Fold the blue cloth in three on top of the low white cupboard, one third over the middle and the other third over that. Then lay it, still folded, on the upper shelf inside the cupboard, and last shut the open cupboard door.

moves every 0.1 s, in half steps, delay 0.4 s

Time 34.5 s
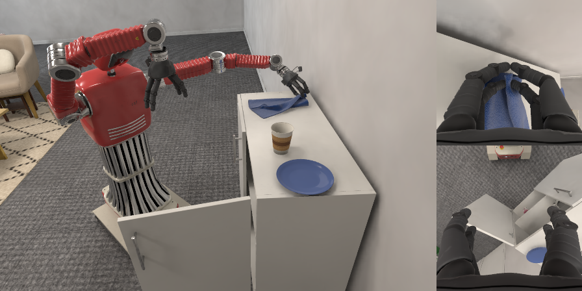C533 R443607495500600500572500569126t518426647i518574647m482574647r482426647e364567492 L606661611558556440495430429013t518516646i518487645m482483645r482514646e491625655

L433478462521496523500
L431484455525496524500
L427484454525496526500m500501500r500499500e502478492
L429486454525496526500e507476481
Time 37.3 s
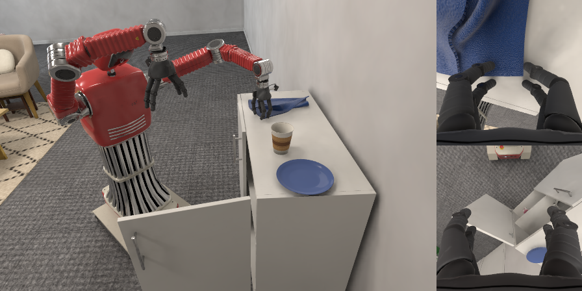C533 R443607495500600500572500569126t518426647i518574647m482574647r482426647e363567492 L543670574500600500536500407047t518531647i518468646m482468647r482532647e492605638

L499502506t500494500i500504501m500505500r500495500
L498502508t500494500i500505500m500505500r500495500
L498502508t500494500i500505500m500506500r500495500
L499502506t500494500i500505500m500505500r500495500
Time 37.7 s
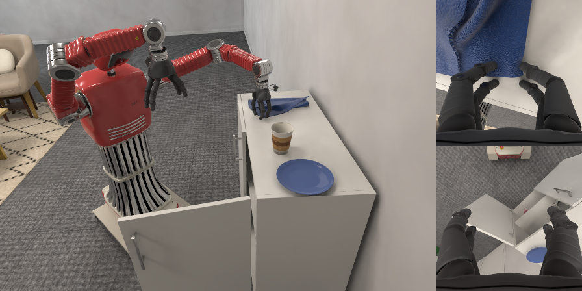C533 R443607495500600500572500569126t518426647i518574647m482574647r482426647e363567492 L543670575500600500536500407036t518524647i518472646m482474647r482527647e492606639

L497502505t500494500m500506500r500495500
L497502505t500494500i500504501m500506500r500495500
L498500508t500494500i500504501m500506500r500495500
L499500506t500494500m500506500r500495500
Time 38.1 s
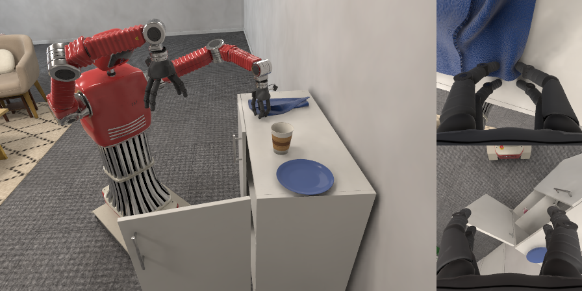C533 R443607495500600500572500569126t518426647i518574647m482574647r482426647e364567492 L543670576500600501536500407024t518516647i518476646m482480647r482521647e492606640

L499502506t500494500i500504501m500506500r500495500
L497502505t500494500i500504501m500506500r500495500
Lt500494500i500504501m500506500r500495500
L499498504i500505500m500506499r500495500
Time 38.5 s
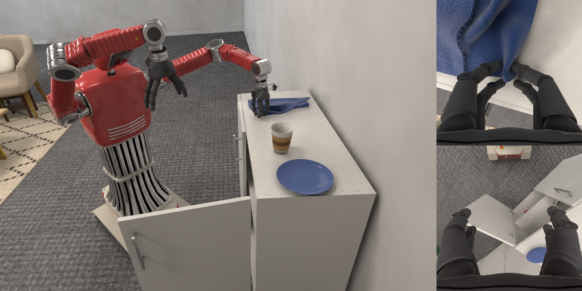C533 R443607495500600500572500569126t518426647i518574647m482574647r482426647e364567492 L542670577500600500536500407012t518509647i518481646m482486647r482515647e492606641

L497476512496510499500t500496499i500501500m500506500r500495500e498506518
L495452521492518498500m500506500r500495500
L491444531482522496500r500494499
L487450538475520494500i500501499r500493499
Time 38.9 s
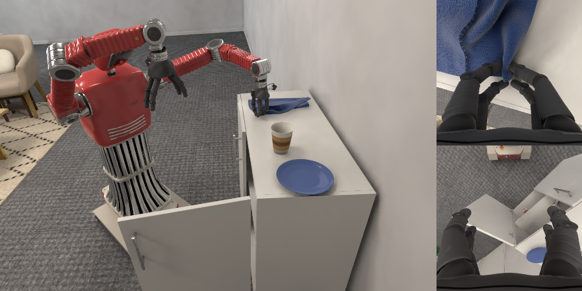C533 R443607495500600500572500569126t518426647i518574647m482574647r482426647e364567492 L542670577500600500536500407004t518504648i518484647m482493647r482510647e492606642

L487462546470518495500r500492498
L488470551470518495500t500484491i500521491m500523487r500478488
L487476556470518497500t500472482i500539479m500540471r500462473
L486484560470518497500t500465472i500549465m500549454r500453457
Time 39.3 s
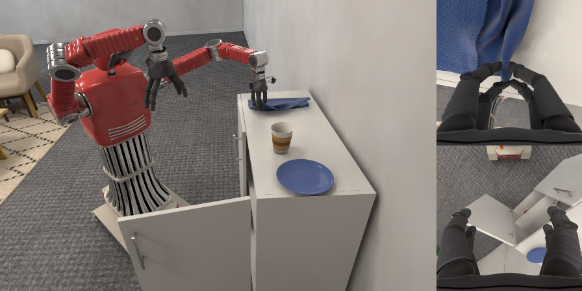C533 R443607495500600500572500569126t518426647i518574647m482574647r482426647e364567492 L541661582502600491524491403005t519503648i518482647m482495648r482508648e490607649

L485494562469518499500m500548456r500454459
L486502560469518499500
L486510560469520501500i500547467
L487518556471518501500
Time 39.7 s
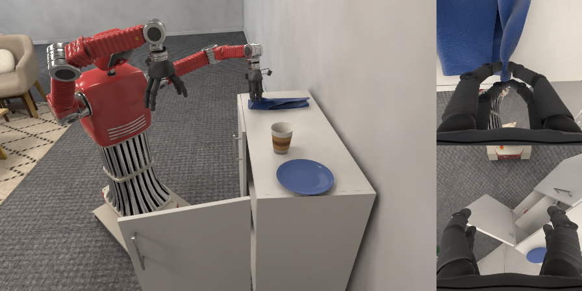C533 R443607495500600500572500569126t518426647i518574647m482574647r482426647e364567492 L538656592503595469510469406001t519501647i518484646m482496648r482506647e483618668

L489524549473512502500i500546467
L491526539475504502500
L493530531475500502500e466548523
L494532527477500503500e467544519
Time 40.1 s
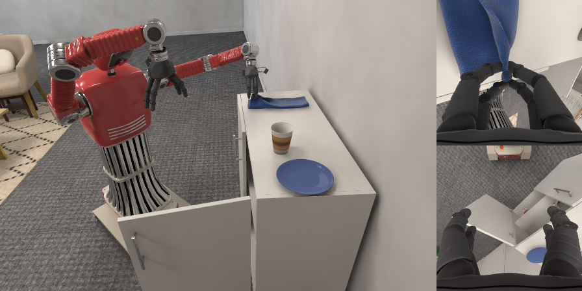C533 R443607495500600500572500569126t518426647i518574647m482574647r482426647e364567492 L535657605498585448497448415000t519501647i518485645m482497648r482505647e475634680

L494520517
L497504505496500501500i500546468
hold
hold
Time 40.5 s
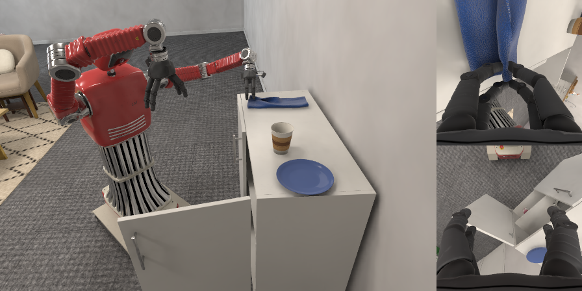C533 R443607495500600500572500569126t518426647i518574647m482574647r482426647e364567492 L533663612496574433495432426000t519501647i518485645m482497648r482505647e468647685

hold
hold
hold
hold
hold
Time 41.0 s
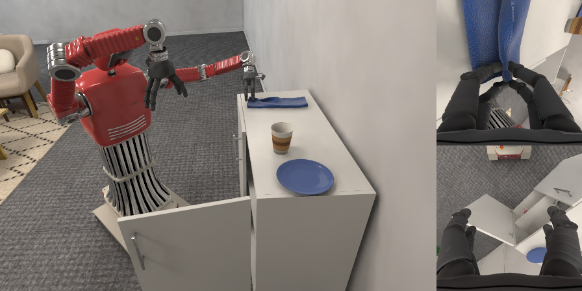C533 R443607495500600500572500569126t518426647i518574647m482574647r482426647e364567492 L533665613495571430496430429000t519501647i518485645m482497648r482505647e465651686

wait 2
L501496506t499471478i500541474m500543464r500460467
L500492510t499496494i500517492m500515488r500486489
L501488515t499527500i500485501m500476499r500523500
L500484518t499533500i500472501m500461499r500536500
L502470527t499540499i500465502
L509456531500500498500t500523499i500479501
L530454519510498492500t500509499i500492500
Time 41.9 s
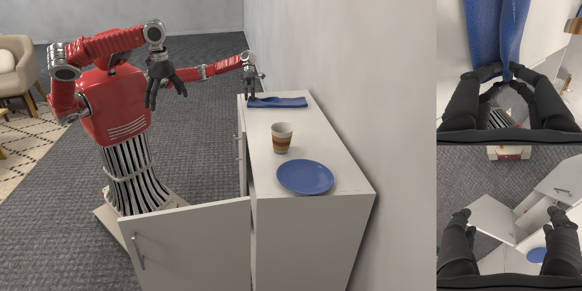C533 R443607495500600500572500569126t518426647i518574647m482574647r482426647e364567492 L533664614495571430496430429002t519505646i518487644m482496646r482507646e465651686

L549460501522496487500t500500501i500500501
L563466486528494484500t500498501i500501500
L573470478531494483500
L578472475534494479500
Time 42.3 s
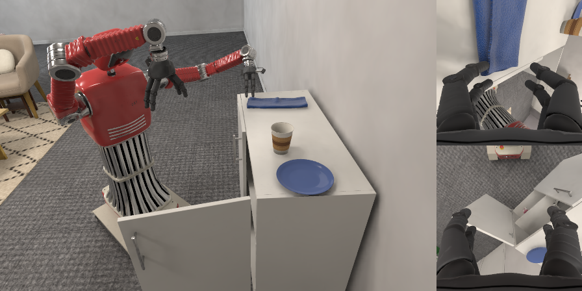C533 R443607495500600500572500569126t518426647i518574647m482574647r482426647e364567492 L535658620496572430495430429072t518544646i518457646m482460647r482540647e466650686

L576476475534492479500
L576482475531492481500
L578488475529492480500
L587496471529494480500
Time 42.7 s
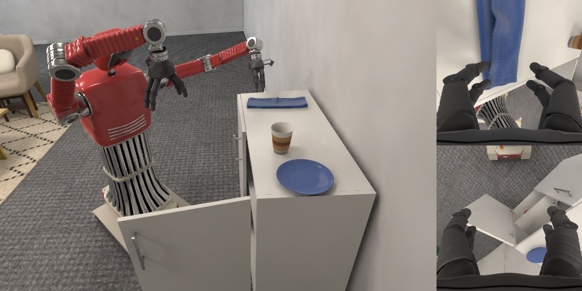C533 R443607495500600500572500569126t518426647i518574647m482574647r482426647e363567492 L549651617508585447491448415069t518542647i518458647m482458646r482542646e474635681

L591502470527494482500e538446410
L591508470527494482500e538464400
L591516472526494484500
L580514474522494485500
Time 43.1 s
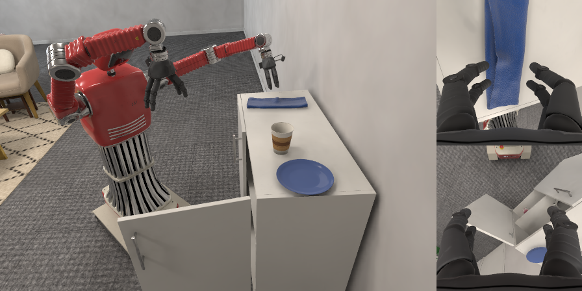C533 R443607495500600500572500569126t518426647i518574647m482574647r482426647e363567492 L567649612522592469490470405069t518542647i518458646m482458646r482542646e482618669

L566512481518496486500
L559512485515496487500
L537508490510498492500
L514502495
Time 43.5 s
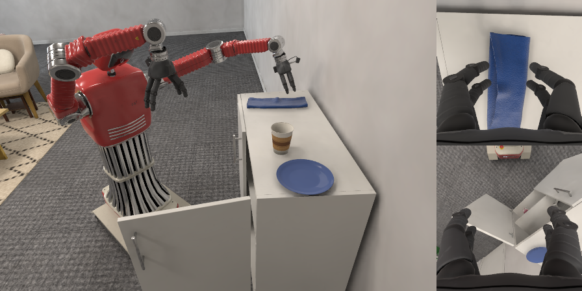C533 R443607495500600500572500569126t518426647i518574647m482574647r482426647e363567492 L585651607531594486491488401069t518542647i518458646m482458646r482542646e491608646

hold
hold
L501518502500502498500t500499500i500501500m500502500r500499500
L503540503500506498500t500495500i500505500m500505500r500495500
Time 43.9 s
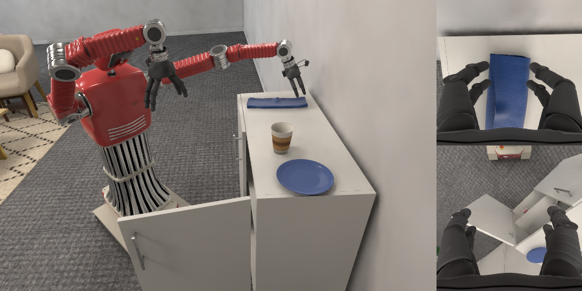C533 R444608495500600500572500569126t518426647i518574647m482574647r482426647e363567492 L597654604538592497493500400069t518542647i518458646m482458646r482542646e495610626

L503552507499506498500
L501550504499506498500t500495500i500505500m500505500r500495500
L499540504t500495500i500505500m500505500r500495500
L500528502t500495500i500505500m500505500r500495500
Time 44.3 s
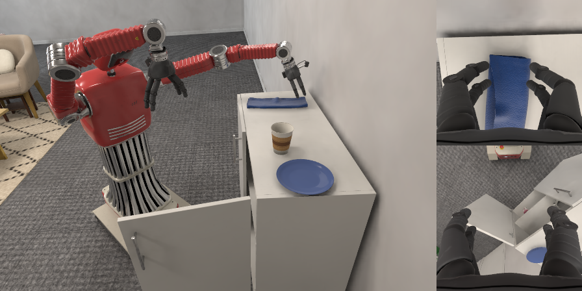C533 R443607495500600500572500569126t518426647i518574647m482574647r482426647e364567492 L597657604539592497492500400068t518542647i518458646m482458646r482541646e495610627

L500514502t500495500i500505500m500505500r500495500
Lt500495500i500505500m500505500r500495500
L500504502t500495500i500505500m500505500r500495500
Lt500494500i500505500m500505500
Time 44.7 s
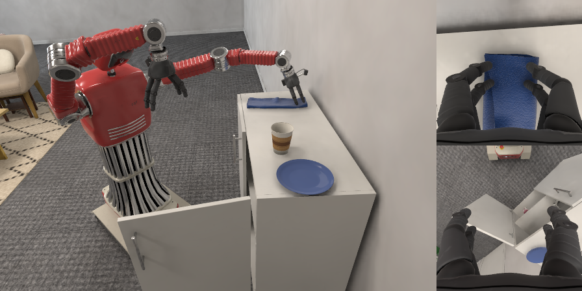C533 R443607495500600500572500569126t518426647i518574647m482574647r482426647e364567492 L598667604540591496489500401056t518535647i518464647m482464646r482536646e496614632

Lt500494500i500505500r500495500
Lt500494500i500505500m500505500
Lt500494500i500505500r500495500
Lt500494500i500505500m500505500
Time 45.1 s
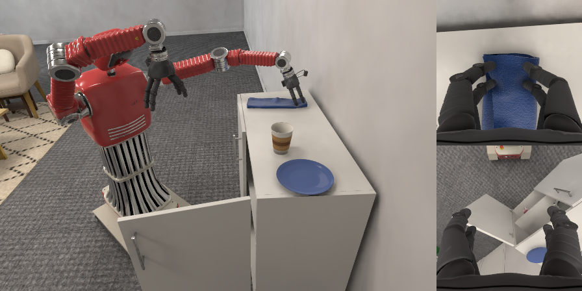C533 R443607495500600500572500569126t518426647i518574647m482574647r482426647e364567492 L598667604540591495488500401044t518529647i518469647m482468646r482533646e496615632

Lt500494500i500505500r500496500
Lt500494500i500505500m500504500r500496500
Lt500494500i500505500m500504500r500496500
Lt500494500i500505500m500504500r500496500
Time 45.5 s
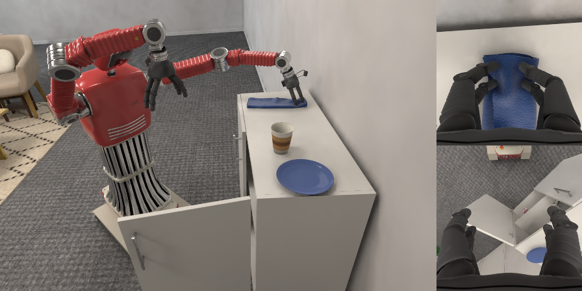C533 R443607495500600500572500569126t518426647i518574647m482574647r482426647e364567492 L598667604540591495488500401032t518523647i518474647m482471646r482531646e496615632

Lt500494500i500505500m500504501r500496501
Lt500494500i500505500m500504501r500496501
Lt500494500i500505500m500505500r500496500
L500500502500500498500t500494500i500505500m500506500r500495500
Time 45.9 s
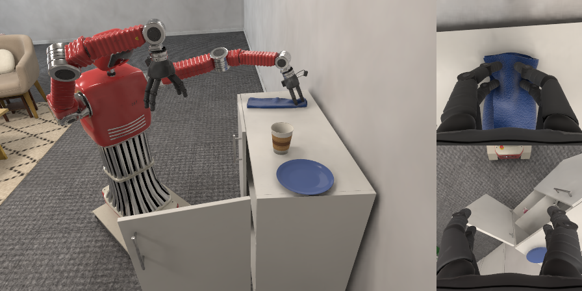C533 R443607495500600500572500569126t518426647i518574647m482574647r482426647e364567492 L598667604540591495488500401018t518514647i518481647m482474646r482528646e496615632

L495480503499500494500t500494500i500505500m500506500r500495500
L491454504499500487500t500494499i500506500m500506500r500495500
L483434504497500485500t500494499i500507499m500506499r500495500
L478426505497500485500t500497499i500508499m500506500r500495500
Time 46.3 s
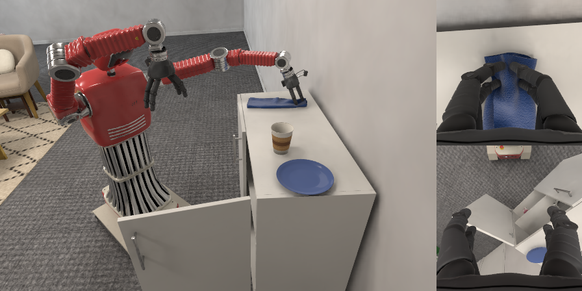C533 R443607495500600500572500569126t518426647i518574647m482574647r482426647e364567492 L597667604540591495488500401006t518507647i518486647m482478647r482526647e496615632

L470418505499500485500i500503499m500506500r500495500
L464412506499500487500t500496498i500503498m500506500r500494500
L458406504499500487500m500507499r500494500
L455406506499500487500m500508499r500493499
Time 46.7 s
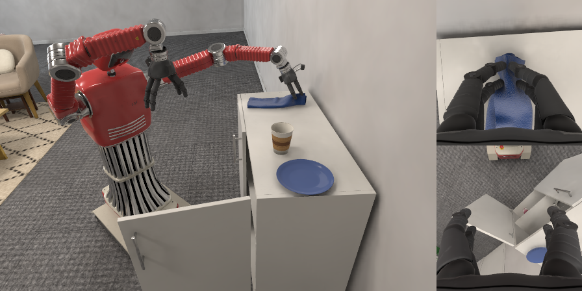C533 R443607495500600500572500569126t518426647i518574647m482574647r482426647e364567492 L595657605548587494488500401003t518505649i518487648m482484647r482520647e493611641

L452410505499500487500m500508499r500492499
L448412502497500487500i500503499m500508499r500492499
L443414499496502489500t500490495i500512495m500513494r500488495e481504537
L439418498498504489500t500477487i500531483m500532481r500468483e487506528
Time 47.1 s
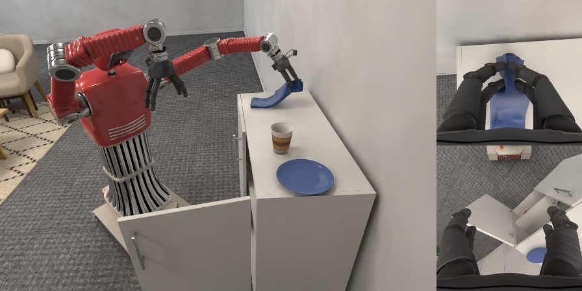C533 R443607495500600500572500569126t518426647i518574647m482574647r482426647e364567492 L588638606557582494488501401003t518505648i518486648m482487648r482517648e488606653

L432422494499506487500t500466476i500546467m500546464r500454467
L428426493499508487500t500463472i500549462m500548460r500451462
L424430490498508489500
L423432488496508489500m500546463r500452464
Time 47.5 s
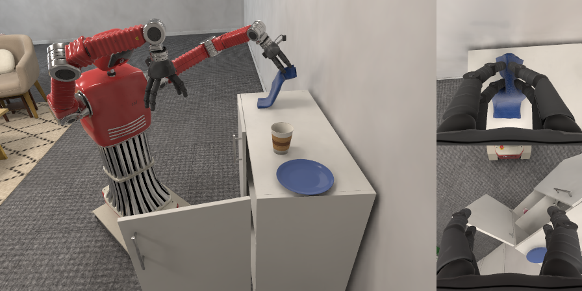C533 R443607495500600500572500569126t518426647i518574647m482574647r482426647e364567492 L576620605565576491487500401002t518505648i518487647m482489648r482516648e483606662

L423436488496508489500
L426438491498508489500
L452460493499506494500
hold
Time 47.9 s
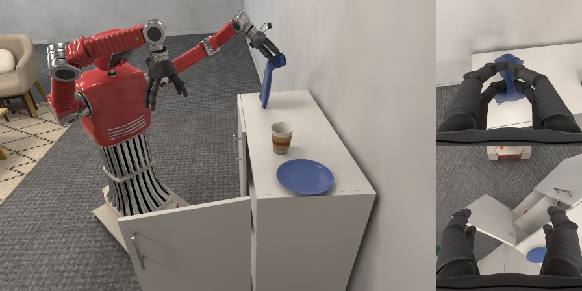C533 R443607495500600500572500569126t518426647i518574647m482574647r482426647e364567492 L561605603571569487482500402000t518503647i518488647m482492646r482514647e480607668

L500498500
hold
hold
hold
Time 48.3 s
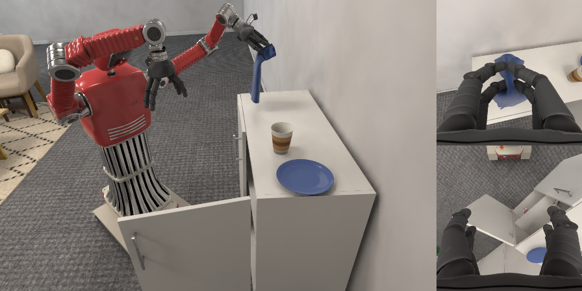C533 R443607495500600500572500569126t518426647i518574647m482574647r482426647e364567492 L549595601575564483477500403000t518503647i518488647m482492646r482514647e478607671

hold
hold
hold
hold
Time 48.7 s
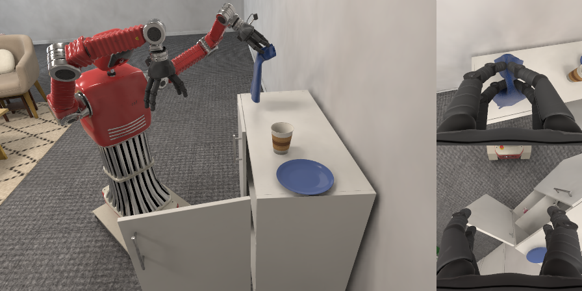C533 R443607495500600500572500569126t518426647i518574647m482574647r482426647e364567492 L549595601575564483477500403000t518503647i518488647m482492646r482514647e478606671

hold
hold
hold
hold
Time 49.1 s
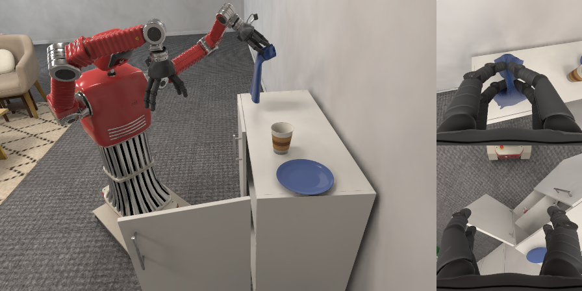C533 R443607495500600500572500569126t518426647i518574647m482574647r482426647e364567492 L549595601575564483477500403000t518503647i518488647m482492646r482514647e478606671

hold
hold
hold
hold
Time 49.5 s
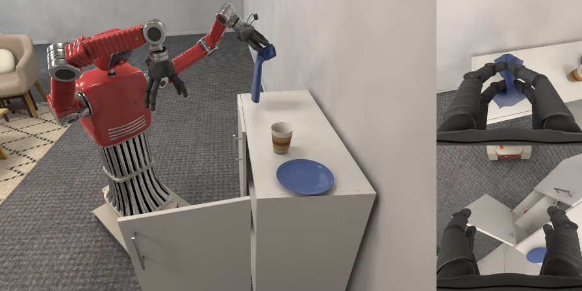C533 R443607495500600500572500569126t518426647i518574647m482574647r482426647e364567492 L549595601575564483477500403000t518503647i518488647m482492646r482514647e478606671

hold
hold
hold
hold
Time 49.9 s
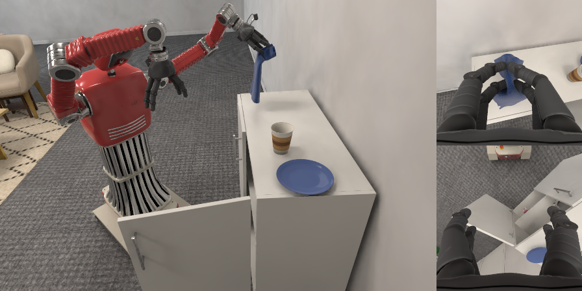C533 R443607495500600500572500569126t518426647i518574647m482574647r482426647e364567492 L549595601575564483477500403000t518503647i518488647m482492646r482514647e478606671

hold
hold
hold
hold
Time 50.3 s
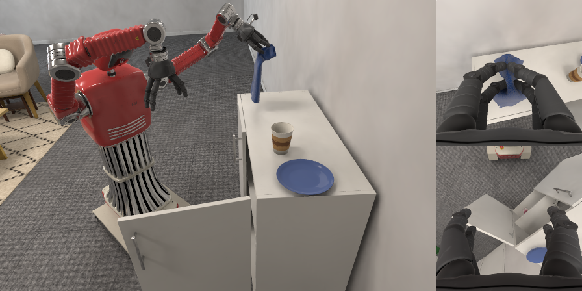C533 R443607495500600500572500569126t518426647i518574647m482574647r482426647e364567492 L549595601575564483477500403000t518503647i518488647m482492646r482514647e478606671

hold
hold
hold
hold
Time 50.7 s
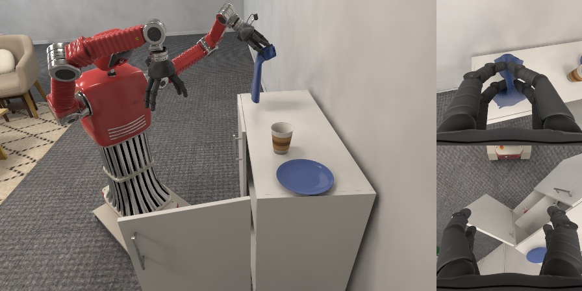C533 R443607495500600500572500569126t518426647i518574647m482574647r482426647e364567492 L549595601575564483477500403000t518503647i518488647m482492646r482514647e478606671

hold
hold
hold
hold
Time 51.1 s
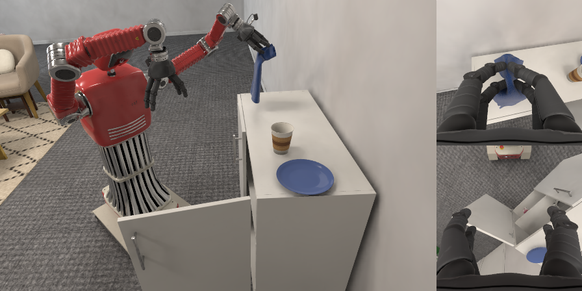C533 R443607495500600500572500569126t518426647i518574647m482574647r482426647e364567492 L549595601575564483477500403000t518503647i518488647m482492646r482514647e478606671

hold
hold
hold
hold
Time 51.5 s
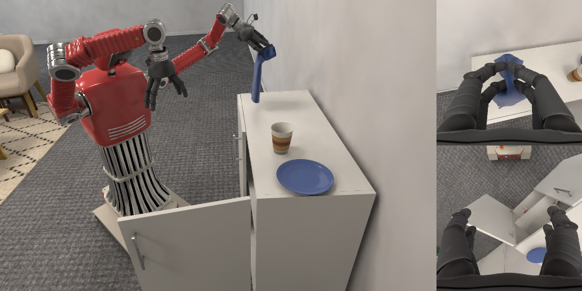C533 R443607495500600500572500569126t518426647i518574647m482574647r482426647e364567492 L549595601575564483477500403000t518503647i518488647m482492646r482514647e478606671

hold
hold
R497498495499498498500 L496496501
R494508464497490493500t500504500i500496500m500496500r500504500 L485496494497506495500
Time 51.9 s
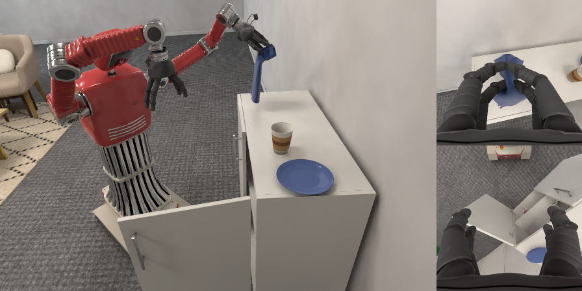C533 R443607495500600500572500569126t518426647i518574647m482574647r482426647e364567492 L549595601575564483477500403000t518503647i518488647m482492646r482514647e478606671

R490518428495482488500t500505500i500495500m500495500r500505500 L471496485494514490500
R489524409495478485500e459518447 L455496475491522488500
R487522407493478484500t500504500i500496500m500496500r500504500e454518450 L444494466488526483500m500545463
R487522408493478484500t500503500i500496500m500496500r500504500e456522451 L441494461484528480500
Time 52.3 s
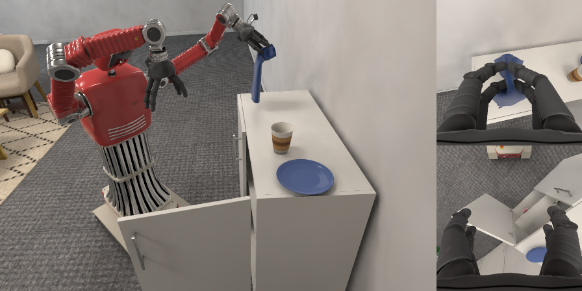C533 R443608494501600499571500570126t518426647i518574647m482574647r482426647e363567492 L549595601575564482477500403000t518503647i518488647m482492646r482514647e478606671

R489522409493478484500t500503500i500496500m500496500r500504500 L443496456484528480500
R489522409493478484500t500503500i500496500m500496500r500504500 L446498452484528480500
R489522409493478484500t500503500i500496500m500496500r500504500 L446498450484528480500
R489522407492478484500t500503500i500496500m500496500r500504500e465536459 L444500448482530481500r500451463
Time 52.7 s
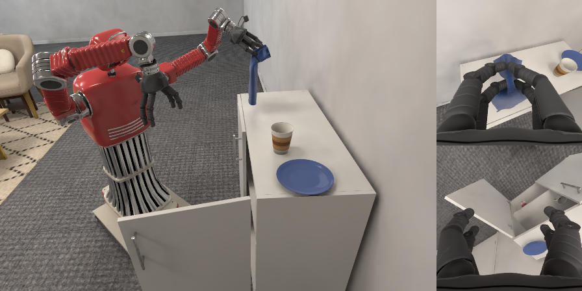C533 R442613477511599497560496580120t518432647i518568647m482568647r482432647e355570481 L541594595577555468464497407000t518503647i518488646m482493646r482514647e477614675

R489522407492478484500t500503500i500496500m500496500r500504500e467534464 L445502446482530481500m500543465
R488522411493478484500t500503500i500496500m500496500r500504500e471536466 L449506447481530483500
R487524407493478484500t500503500i500496500m500496500r500504500e475540467 L448508442481530483500
R489524407493478484500t500503500i500496500m500496500r500504500 L448512441483532486500r500451462
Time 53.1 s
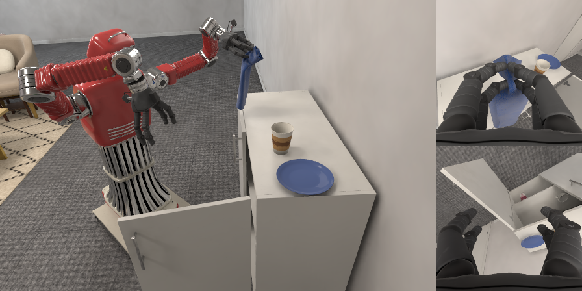C533 R440619454524597496543493590109t518437647i518562647m482562647r482438647e347577471 L527594583575536444442494418000t518503647i518488646m482494645r482515647e477624678

R491522407493478484500t500503500i500496500m500496500r500504500 L448516441483532486500
R489524409493478484500t500503500i500496500m500496500r500504500 L448522442482532490500m500542467
R489524407492478484500t500503500i500496500m500496500r500504500 L448526441482534490500
R489522407492478484500t500504500i500496500m500496500r500504500 L450530443483536492500
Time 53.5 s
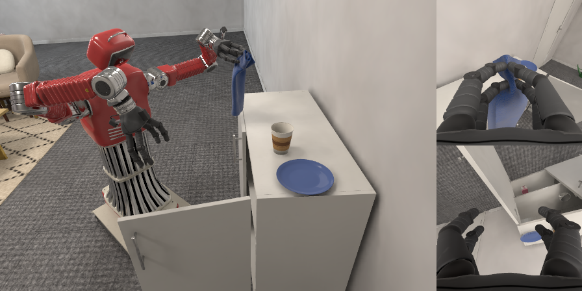C533 R439624436535594496529493595102t518440647i518558647m482558647r482442647e342585463 L517595571566521428428492432000t518504647i518488646m482495644r482515648e476632679

R490522413493480484500t500504500i500496500m500496500r500504500 L451534445485534494500
R493518435495484488500t500504500i500496500m500496500r500504500 L461530458489526495500i500547464e498498501
R495510454496490491500t500503500i500496500m500496500r500504500 L471526473493518496500m500540468
R496502464496492493500t500503500i500496500m500496500r500504500 L478522480494516499500
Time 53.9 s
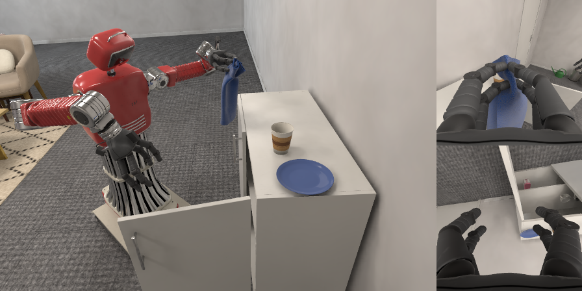C533 R437630413547588499509496599093t518444647i518553647m482553647r482447647e341596457 L505600556545503411411492455000t518504647i518489646m482496643r482516648e475638679

R496506466495492495500t500504500i500496500m500496500r500504500 L480522479496514499500
R496508466497492493500t500504500i500496500m500496500r500504500 L479524477497514497500
R496504481499494496500t500504500i500495500m500495500r500505500 L474536478495516497500
Rt500503500i500495500m500495500e521508507 L473554477494518499500m500539469r500449460
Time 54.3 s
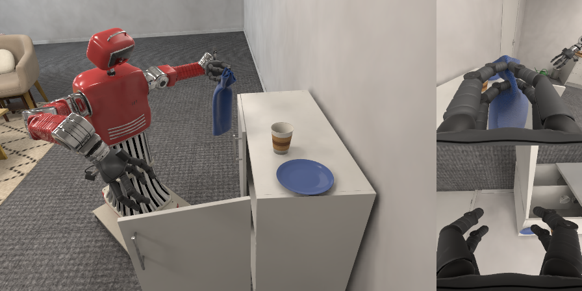C533 R436633400555584503498498600084t518449647i518548647m482549647r482451647e348604456 L497607547529495404405492471000t519504647i518489646m482497643r482517648e475639680

Rt500503500i500495500m500495500r500505500e495502497 L469566476495518497500e504518493
Rt500503500i500495500m500495500r500505500e489500493 L474576479499514496500e502536490
Rt500504500i500495500m500495500r500505500e489502493 L479584483501508496500e499564487
Rt500504500i500495500m500495500r500505500e489502493 L490590481501498496500e493594478
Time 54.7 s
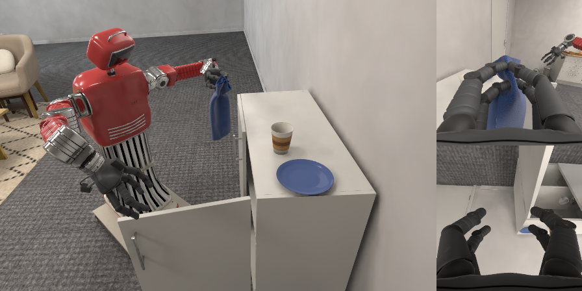C533 R436635395557582505493500600074t518453647i518544647m482544647r482456647e361607460 L492614542518492402402493482000t519504647i518489646m482498643r482517649e475639679

Rt500505500i500495500m500495500r500505500e489502493 L498598473501492496500e487612466
Rt500505500i500495500m500495500r500505500e489502493 L510598459503484497500e483626449
Rt500505500i500495500m500495500r500505500e489502493 L517588446503478497500e478632429
Rt500505500i500495500m500495500r500505500e489502493 L521578435501474496500e468636408
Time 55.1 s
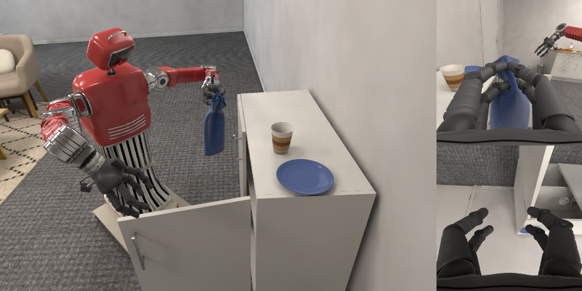C533 R436635395557582504493500600065t518457647i518538647m482538647r482462647e361607461 L487631537511491401401495490000t519504647i518489646m482498642r482517649e475648677

Rt500505500i500495500m500495500r500505500e489502493 L526570426499472496500e457632393
Rt500505500i500494500m500494500r500506500e489502493 L524554432500474498500e456606397
Rt500505500i500494500m500494500r500506500e489502493 L519536445500478498500e462576415
R498496501t500506500i500494500m500494500r500506500e491502494 L513518470e478540452
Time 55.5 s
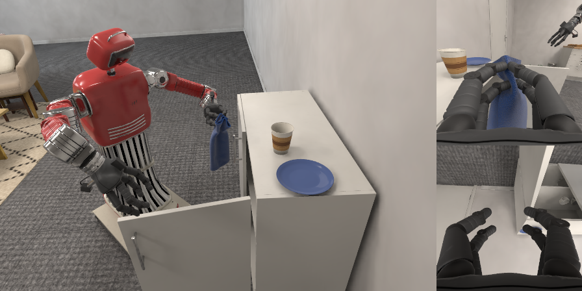C533 R436635395557582504493500600055t518462647i518533647m482533647r482466647e361607461 L489650529522491403402497478000t519504647i518489646m482498642r482517649e471675666

Rt500506500i500494500m500494500r500506500e489502493 L506504491500496500500e494516482
Rt500506500i500494500m500494500r500506500 L500498502500498500500e500504498
Rt500506500i500494500m500494500r500506500e498498500 Lm500540468
Rt500506500i500494500m500494500r500506500e493500496
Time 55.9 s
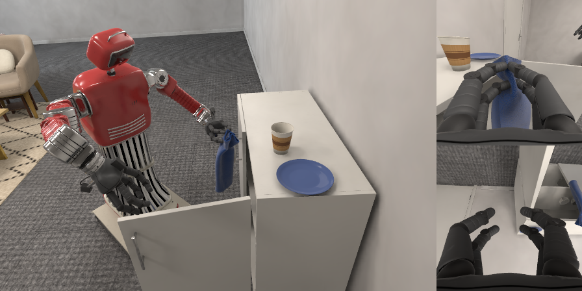C533 R436635395557582504493500600041t518469647i518526647m482526647r482473647e361607461 L495663514540490409408499460000t519504647i518489646m482497643r482517648e462697645

Rt500506500i500494500m500494500r500506500e487498493
Rt500506500i500494500m500494500r500506500e487498493
Rt500506500i500494500m500494500r500506500e487498493
Rt500506500i500494500m500494500r500506500e487498493 L500496500
